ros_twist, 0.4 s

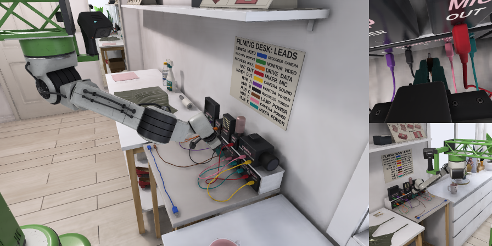R 931 -50 850, 50 0 -87, 0 -100 0, 11. Base. Camera 473 -799 1492, 30 82 -48, 94 -35 -1

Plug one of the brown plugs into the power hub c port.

twist: {linear: {x: 0.007, y: -0.001, z: -0.001}, angular: {x: 0.01, y: 0.00, z: 0.01}}
gripper: {position: 0.000}
cmd_vel: {linear: {x: 0.000, y: 0.000}, angular: {z: 0.000}}
